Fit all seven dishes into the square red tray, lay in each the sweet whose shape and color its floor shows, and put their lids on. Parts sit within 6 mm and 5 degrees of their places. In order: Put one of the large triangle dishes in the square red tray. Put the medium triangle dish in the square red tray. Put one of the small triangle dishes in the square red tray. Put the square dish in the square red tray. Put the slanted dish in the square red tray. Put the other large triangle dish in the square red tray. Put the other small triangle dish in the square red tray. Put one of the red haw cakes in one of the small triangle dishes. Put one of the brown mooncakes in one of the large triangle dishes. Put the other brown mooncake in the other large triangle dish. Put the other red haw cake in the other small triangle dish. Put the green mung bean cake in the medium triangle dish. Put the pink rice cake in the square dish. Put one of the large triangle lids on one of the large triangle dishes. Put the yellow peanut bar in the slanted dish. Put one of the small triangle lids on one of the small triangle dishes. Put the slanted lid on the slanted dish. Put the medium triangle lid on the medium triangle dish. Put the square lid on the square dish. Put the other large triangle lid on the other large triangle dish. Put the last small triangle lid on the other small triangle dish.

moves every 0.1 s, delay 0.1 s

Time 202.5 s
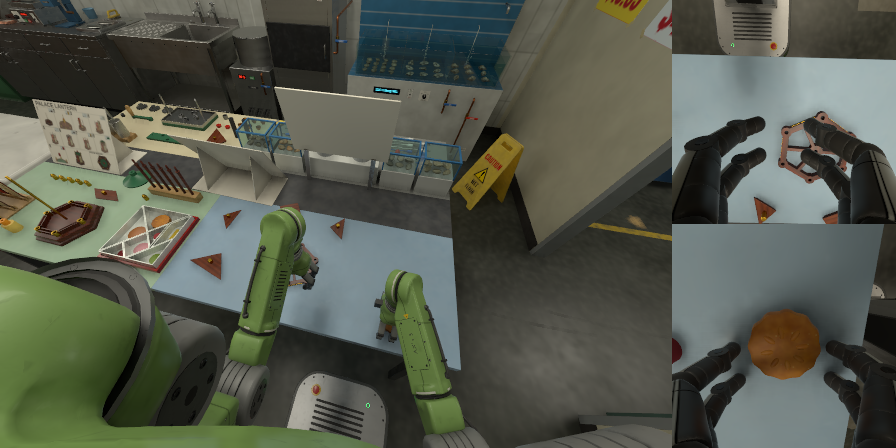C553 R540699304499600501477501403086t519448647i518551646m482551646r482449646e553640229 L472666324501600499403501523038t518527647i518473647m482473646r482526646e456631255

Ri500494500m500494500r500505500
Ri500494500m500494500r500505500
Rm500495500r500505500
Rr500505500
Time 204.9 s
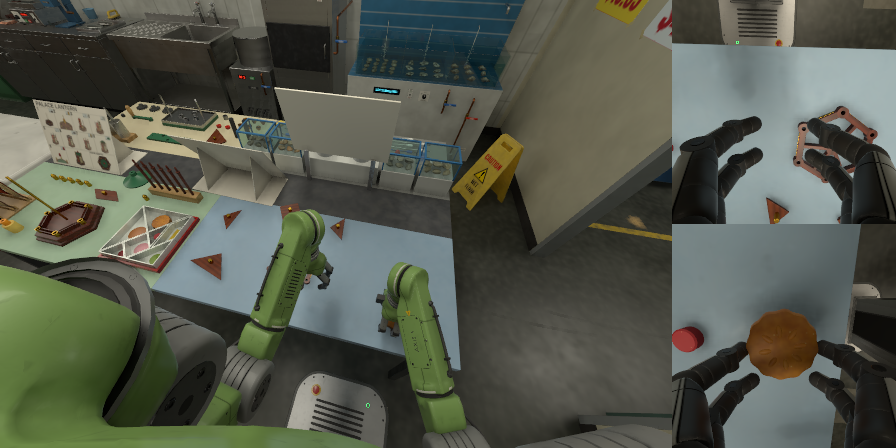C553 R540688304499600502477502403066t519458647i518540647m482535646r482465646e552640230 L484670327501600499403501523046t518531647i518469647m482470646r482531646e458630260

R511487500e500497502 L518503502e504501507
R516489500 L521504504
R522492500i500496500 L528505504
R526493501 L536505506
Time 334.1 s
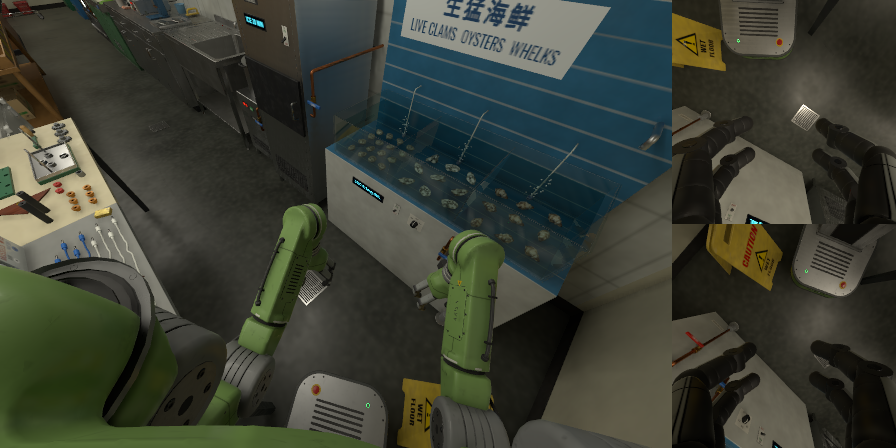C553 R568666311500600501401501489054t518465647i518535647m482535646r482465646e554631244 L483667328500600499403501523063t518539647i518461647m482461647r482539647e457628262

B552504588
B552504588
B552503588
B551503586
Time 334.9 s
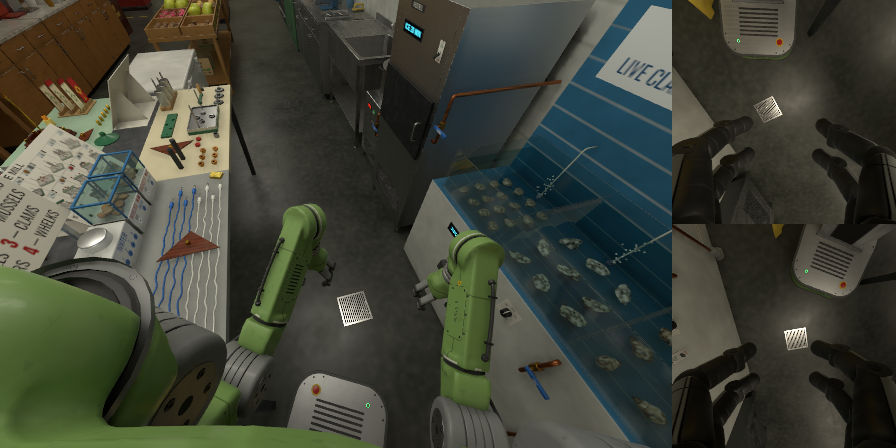C553 R568666311501600501401501489054t518465647i518535647m482535646r482465646e554631243 L483667328500600499403501523063t518539647i518461647m482461647r482539647e457628261

B543502573
B541502569
B538502564
B535502559
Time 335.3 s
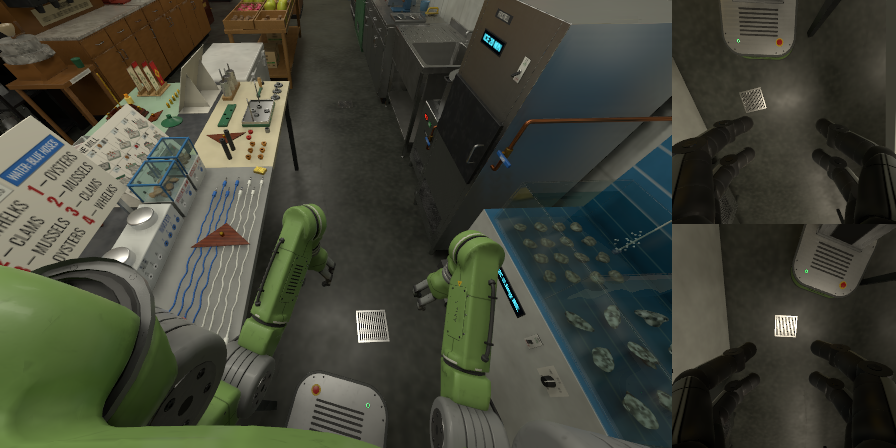C553 R568666311501600501401501489054t518465647i518535647m482535646r482465646e554631242 L483667327501600499403501523063t518539647i518461647m482461647r482539647e457628260

B532501553
B529500548
B525500542
B521501535
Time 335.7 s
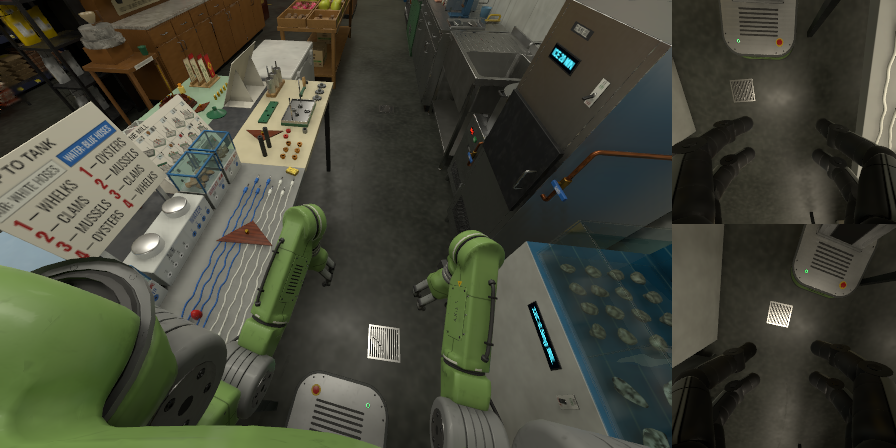C553 R568666311501600501401501489054t518465647i518535647m482535646r482465646e554631241 L483667327501600499403501523063t518539647i518461647m482461647r482539647e458628260

B517501528
B513500521
B508500515
B504500508
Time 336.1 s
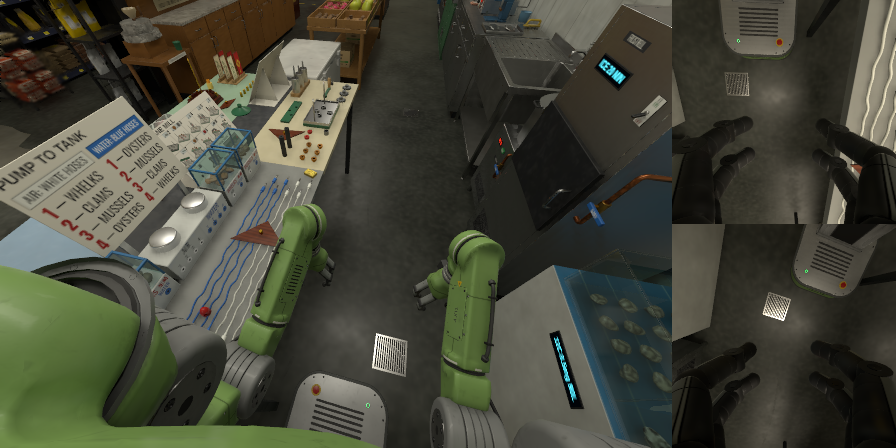C553 R568666310501600501401501489054t518465647i518535647m482535646r482465646e554631239 L483667327501600499403501523063t518539647i518461647m482461647r482539647e458628259

hold
hold
hold
hold
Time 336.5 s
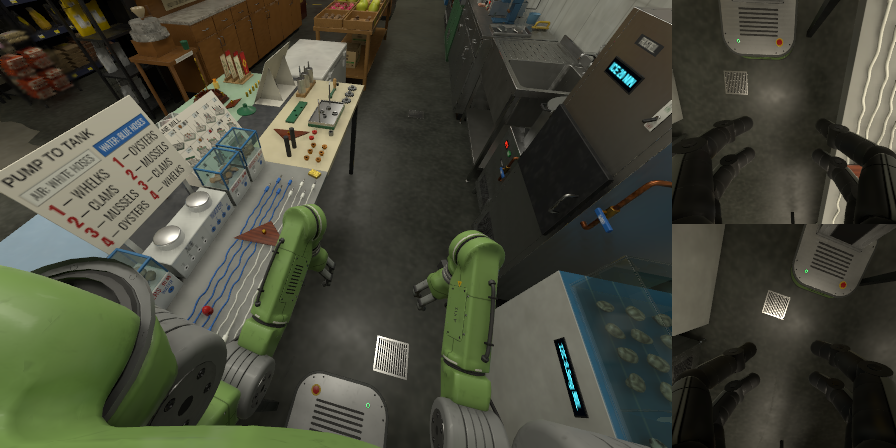C553 R568666311501600501401501489054t518465647i518535647m482535646r482465646e554631240 L483666328501600500403501523063t518539647i518461647m482461647r482539647e458628260

hold
hold
B502498503
B505494509
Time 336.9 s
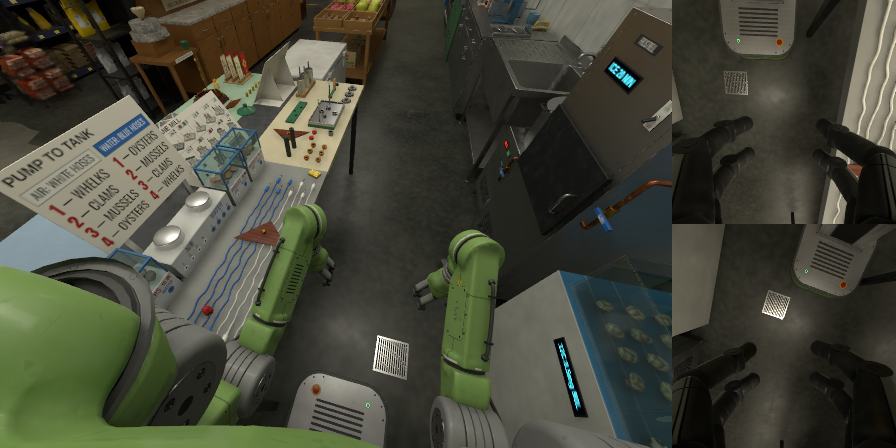C553 R568666311501600501401501489054t518465647i518535647m482535646r482465646e554631240 L483667328501600499403501523063t518539647i518461647m482461647r482539647e459628260

B510489515
B513485520
B517481526
B521477532
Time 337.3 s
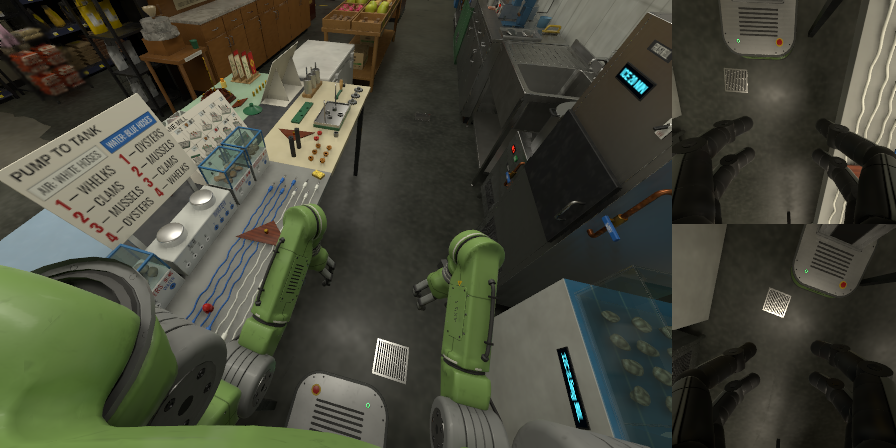C553 R568665311501600501401501489054t518465647i518535647m482535646r482465646e556631242 L483667328501600500403501523063t518539647i518461647m482461647r482539647e460628261

B525474537
B528470542
B531467548
B535464553
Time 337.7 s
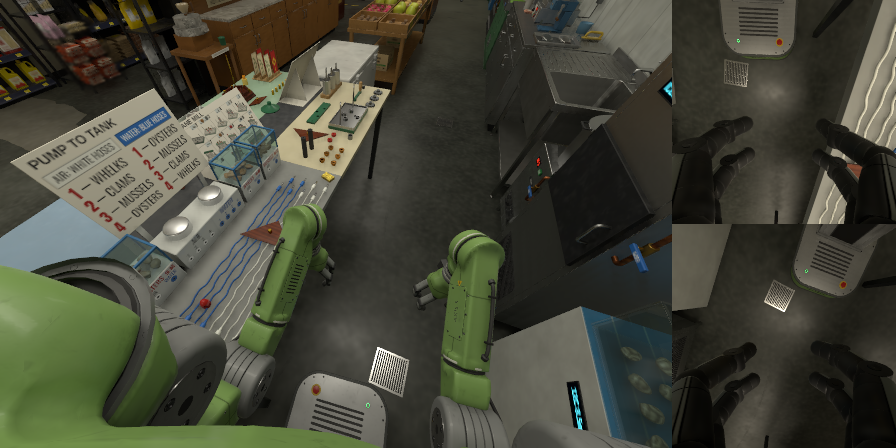C553 R568666311501600501401501489054t518465647i518535647m482535646r482465646e557631242 L483667328501600500403501523063t518539647i518461647m482461647r482539647e460628261

B538461556
B541458560
B543456564
B548454570
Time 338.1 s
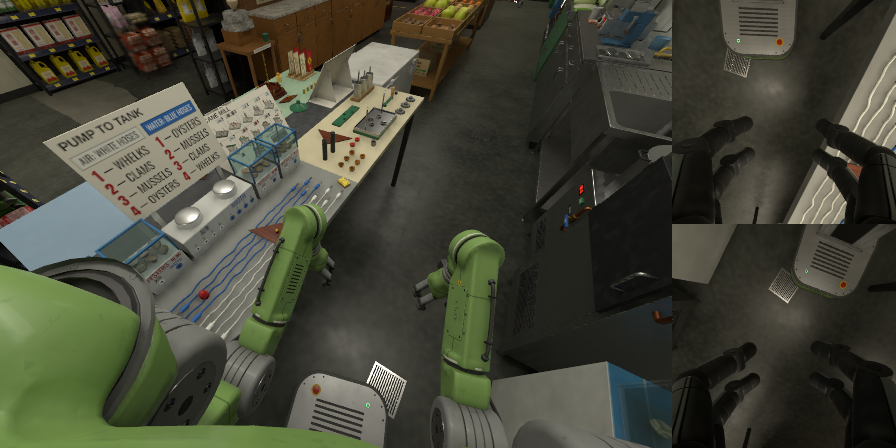C552 R569665312501600501401501488054t518465647i518535647m482535646r482465646e560632245 L484666328501600500403501522063t518539647i518461647m482461647r482539647e463629263

B549451572
B550449572
B551447574
B552447577
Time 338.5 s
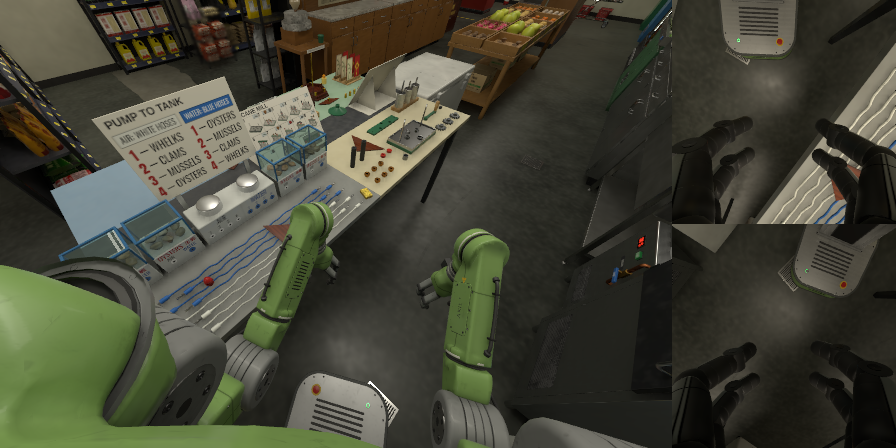C552 R573666314501600501401501489054t518465647i518535647m482535646r482465646e559632245 L488666331500600500403500523063t518539647i518461647m482461647r482539647e464629266

B552448579
B554448580
B555447580
B555446580
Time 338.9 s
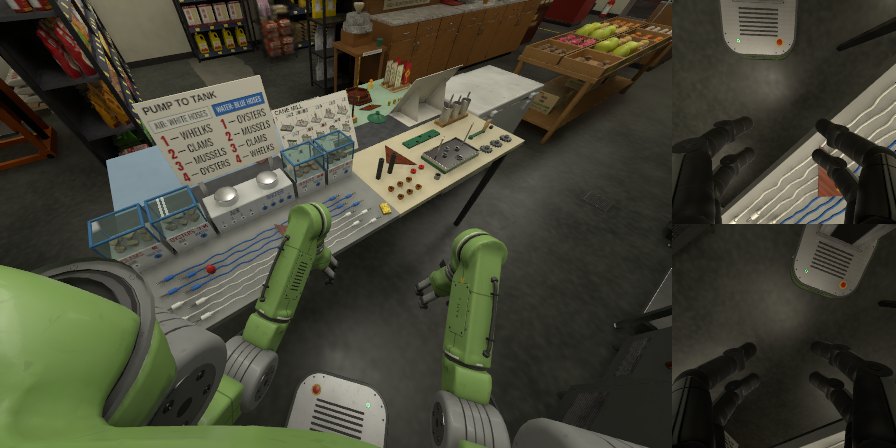C552 R571665313501600501401501489054t518465647i518535647m482535646r482465646e562631248 L486667330501600500403501523063t518539647i518461647m482461647r482539647e466628265

B554445579
B553446579
B552448577
B551450576
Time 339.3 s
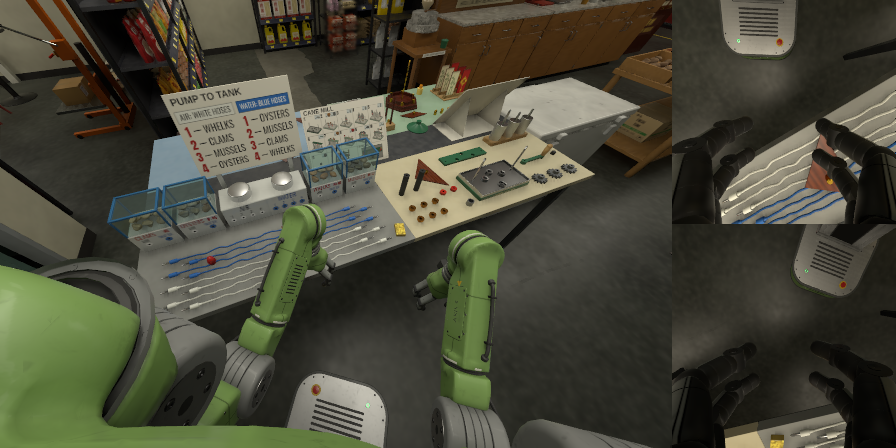C553 R567666311500600501401500489054t518465647i518535647m482535646r482465646e554631243 L482666328500600499403500523063t518539647i518461647m482461647r482539647e458628260

B552448574
B550449570
B546453567
B542457565
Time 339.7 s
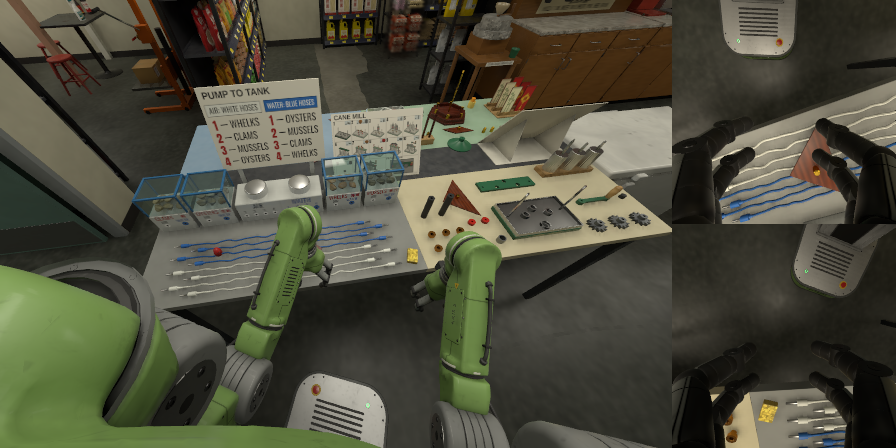C553 R563666308500600501401500489054t518465647i518535647m482535646r482465646e550631237 L478666325500600499403500523063t518539647i518461647m482461647r482539647e453628255

B539460560
B537462556
B534464552
B531467548
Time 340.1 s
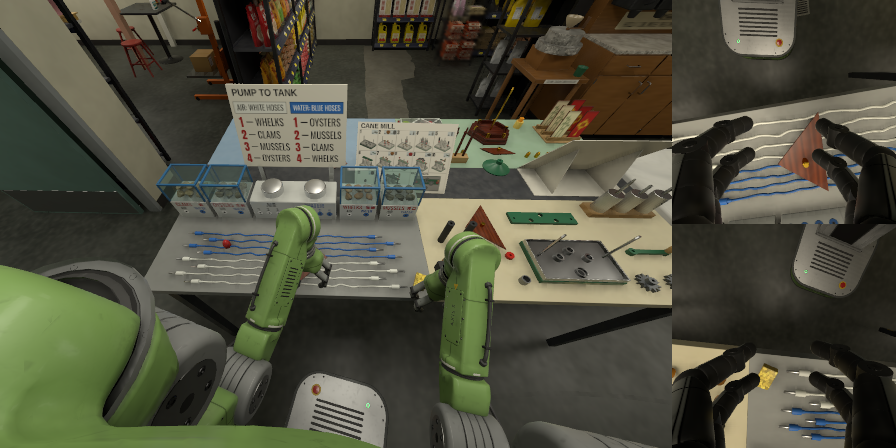C553 R563666308501600501401501489054t518465647i518535647m482535646r482465646e551631237 L478666325500600500403501523063t518539647i518461647m482461647r482539647e454628255

B528471542
B524475537
B520478532
B517481526
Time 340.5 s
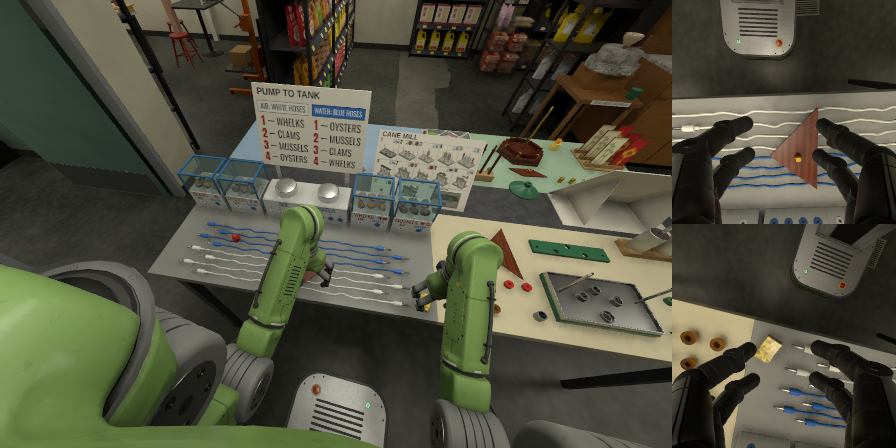C552 R568665311501600501401501489054t518465647i518535647m482535646r482465646e557631242 L483666328501600500403501523063t518539647i518461647m482461647r482539647e461628261

B514484520
B510489514
B506494509
hold
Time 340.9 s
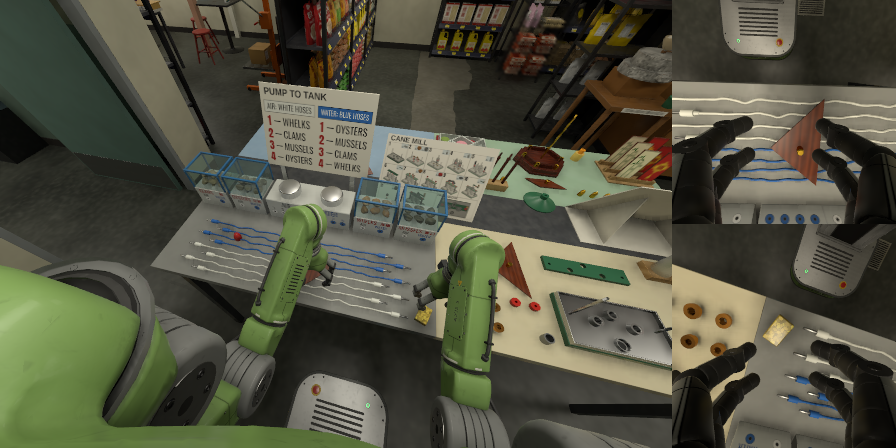C553 R567666310500600501401500489054t518465647i518535647m482535646r482465646e552631239 L482667327500600499403500523063t518539647i518461647m482461647r482539647e456628259

hold
hold
hold
hold
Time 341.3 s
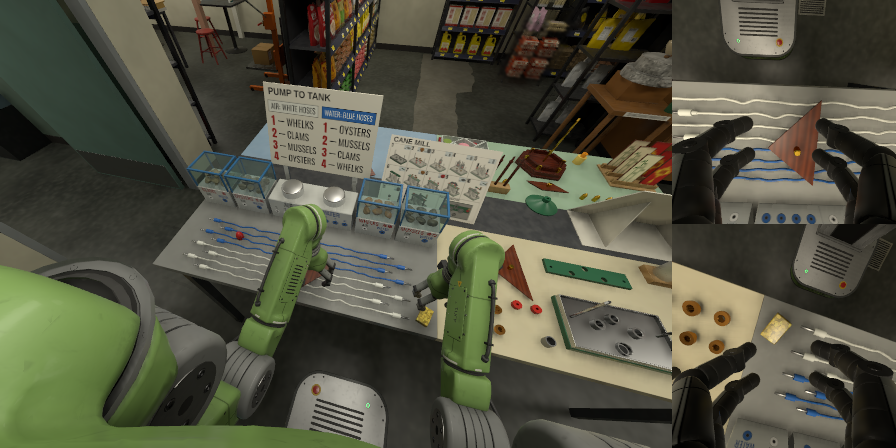C553 R568665311501600501401501489054t518465647i518535647m482535646r482465646e555631240 L483667328501600500403501523063t518539647i518461647m482461647r482539647e459628261

hold
hold
hold
hold
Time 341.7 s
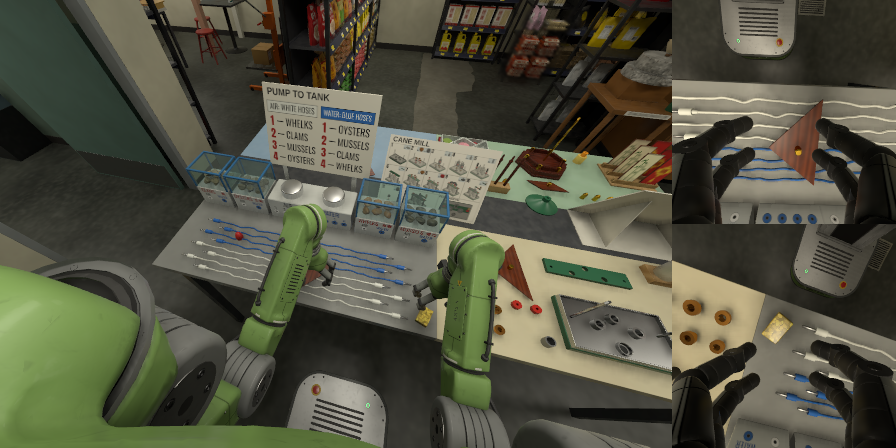C553 R568666311501600501401501489054t518465647i518535647m482535646r482465646e554631239 L483667328500600499403501523063t518539647i518461647m482461647r482539647e458628260

hold
R500501499500502500500 L499501502t500499500i500501500m500501500r500499500
R501504499500504500500 L500503506t500493500i500507500m500507500r500493500
R502507499500508500500e500503498 L500506511t500488500i500512500m500512500r500488500e503499508
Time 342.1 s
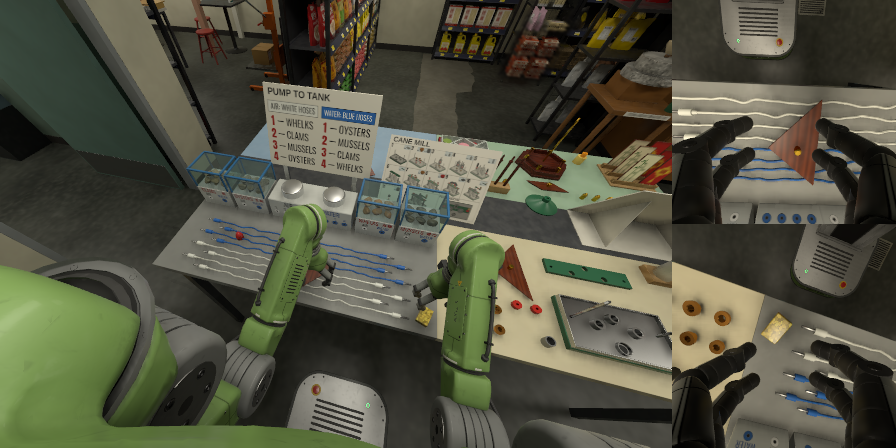C553 R568666311501600501400501491054t518465647i518535647m482535646r482465646e554632240 L483667329501600499403501523062t518539647i518461647m482461647r482539647e459629261

R502510499500511500500e500503497 L499510515t500488500i500512500m500512500r500488500
R502513498500514500500e499505497 L498511519t500492498i500513497m500513497r500487497e502502508
R502514498500515500500e499506497 L498513521t500499500i500502500m500502500r500498500
R502513499501516500500 L498512523501499500500t500494499i500508498m500508498r500492498
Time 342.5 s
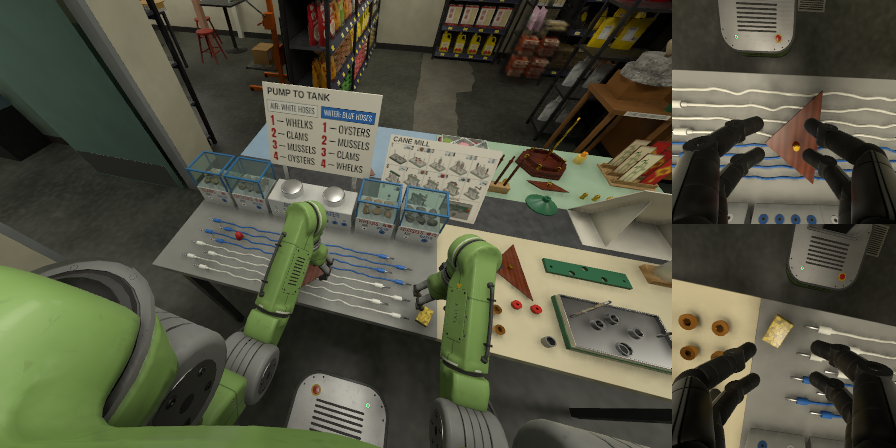C553 R569670311501600501400501508054t518465647i518535647m482535646r482465646e554633238 L482671335500600499403501523035t518526646i518475646m482475646r482525646e460628267

R503515498500516500500 L498513523t500485496i500519494m500520494r500480494
R503514498500516500500 L499512523t500498500i500503500m500503500r500496500
R502514498500516500500 L499513522t500505502i500493502m500493502r500507502
R502514498501516499500 L499513523
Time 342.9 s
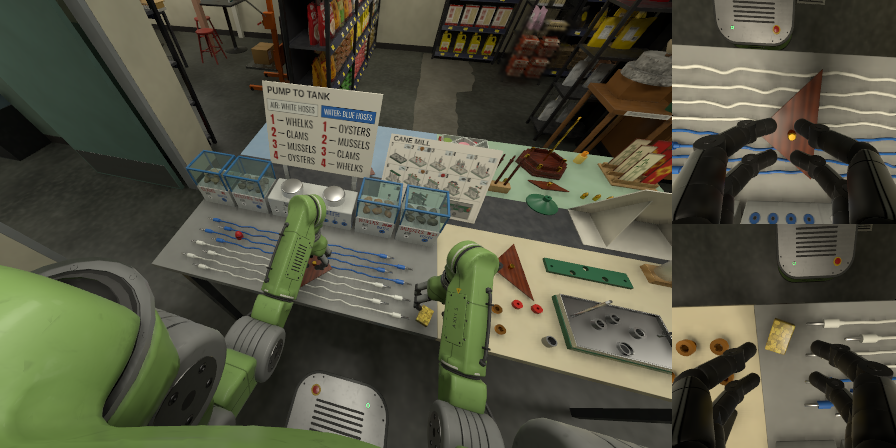C553 R571676311501600500405501530054t518465647i518535647m482535646r482465646e554637238 L482676346500600499402500522018t518519645i518484644m482485644r482515644e462630275

R503514498501516499500e499505497 L498513522501499499500
R503513498500515500500 L498512520
R502512498500512500500 L498510517
R501509498500509500500 L499506512
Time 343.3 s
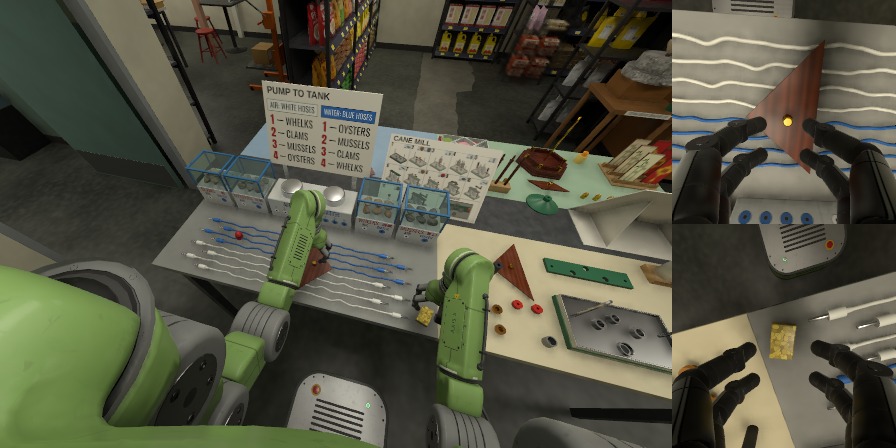C553 R572682311501600500414501551054t518465647i518535647m482535646r482465646e554639236 L481682355501600499402501521036t518526647i518474646m482475647r482526647e463631283

R500506498500506500500 L500504508
hold
R500500499
hold
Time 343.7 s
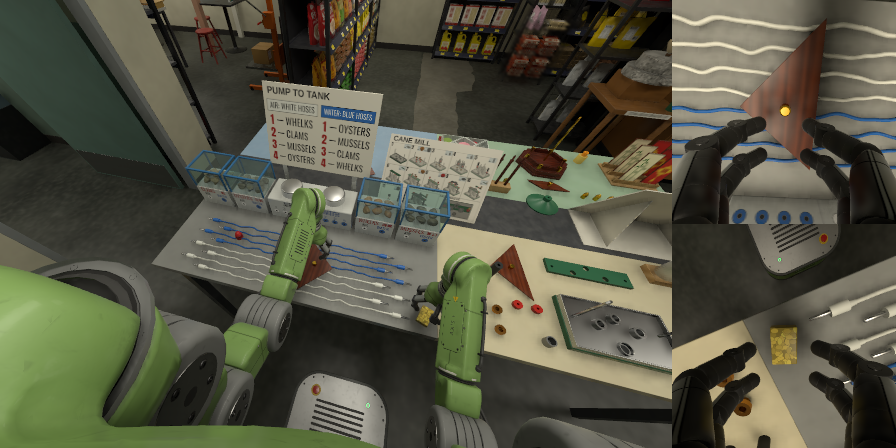C553 R573685310502600500418501557054t518465647i518535647m482535646r482465646e553640236 L481684358501600500402501521036t518526647i518474646m482474647r482526647e464631284

hold
R500503500 L499503499
R500508500 L499508499
R500515499 L500515500
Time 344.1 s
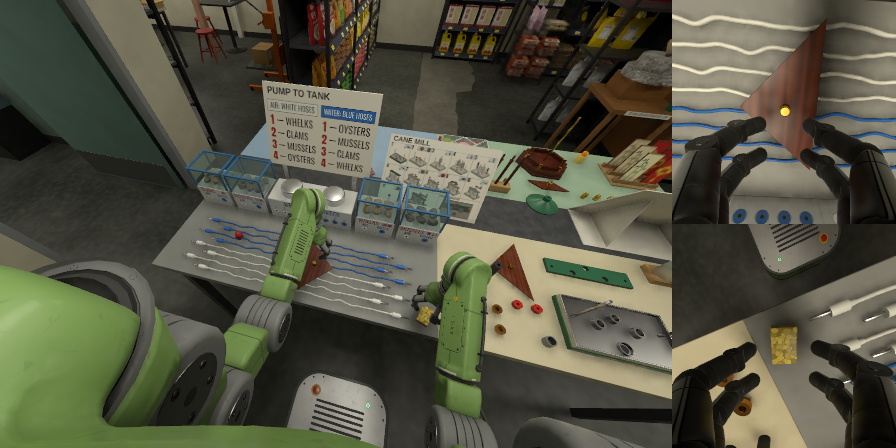C553 R573685311501600500418501557054t518465647i518535647m482535646r482465646e554640236 L481685358501600500402501521036t518526647i518474646m482474647r482526647e464632284

R500519499 L501519500
R500519499 L501519499
R500517499 L500516499
R499514498 L500513499
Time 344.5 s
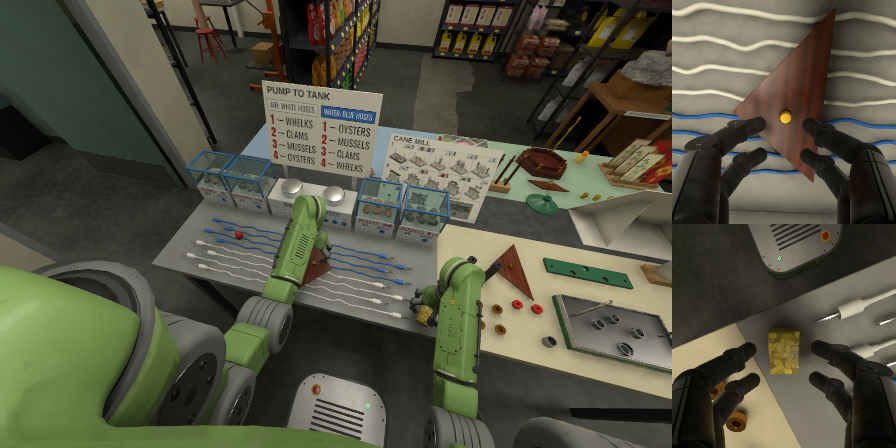C553 R573693311501600500418501557054t518465647i518535647m482535646r482465646e553643235 L481692358501600499402501521036t518526647i518474646m482474647r482526647e464634284

R499511499 L499510499
R500508499 L499507498500501500500
R500505499 L500505499
hold
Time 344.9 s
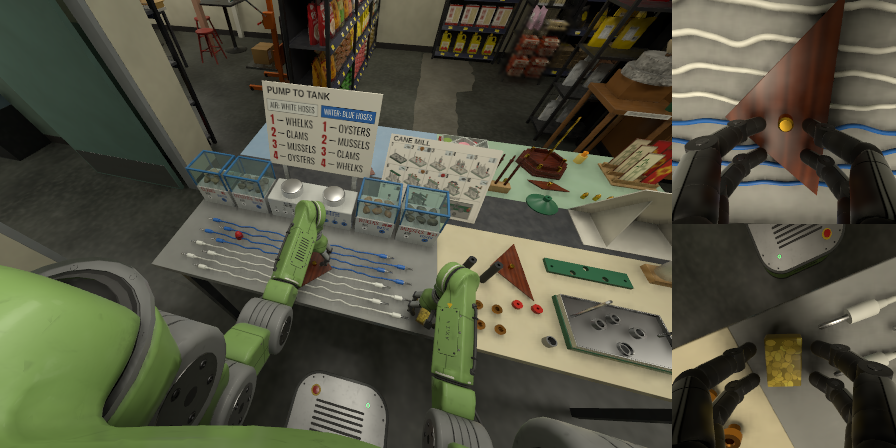C553 R573698311502600500418501557054t518465647i518535647m482535646r482465646e553643235 L481696358501600499402501522036t518526647i518474646m482474647r482526647e464635284

L500500499
hold
hold
Rt500503500i500497500m500497500r500502500 Lt500496500i500502500m500503500r500497500
Rt500509500i500492500m500492500r500508500 Lt500491500i500508500m500508500r500492500
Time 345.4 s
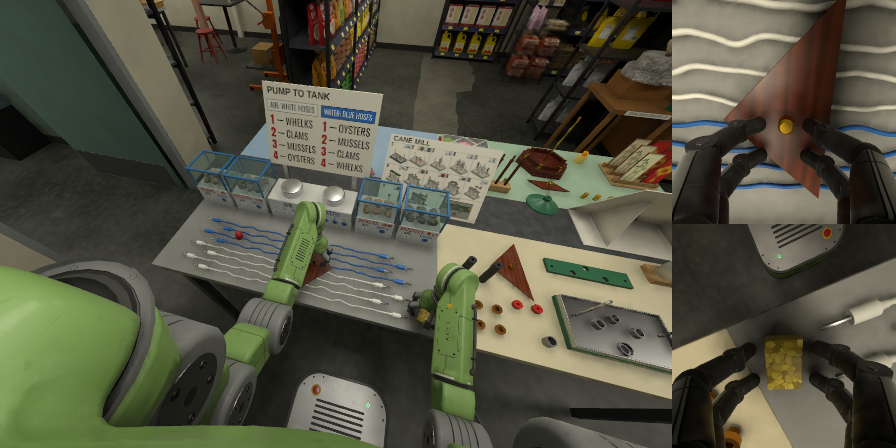C553 R573698311502600500418501557054t518465647i518535647m482535646r482465646e553643235 L481697358501600499402501522036t518526647i518474646m482474647r482526647e464635284

Rt500503500i500498500m500499500r500501500 Lt500488500i500512500m500512500r500488500
Rt500510497i500486497m500486497r500514497 Lt500494500i500511500r500490500
Rt500503500i500498500m500498500r500502500 Lt500495500i500505500m500505500r500495500
Rt500505500i500496500m500496500r500504500 Lt500497499m500502499r500498499
